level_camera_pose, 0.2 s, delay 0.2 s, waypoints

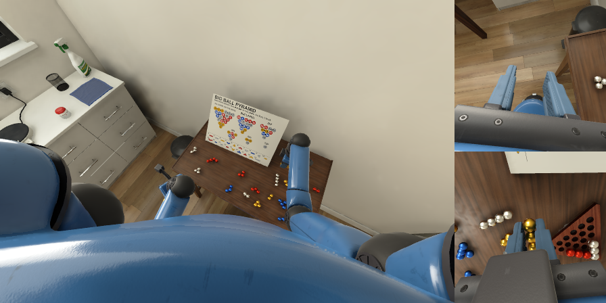R 307 824 364, -1 100 -2, 47 2 88, 18. L -265 713 216, -54 80 27, 70 25 67, 40. Base. Head 9 62. Camera 903, 0 88 47, 100 0 0
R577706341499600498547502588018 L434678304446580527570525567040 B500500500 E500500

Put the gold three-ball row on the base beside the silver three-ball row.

R595709356500600500532500595000
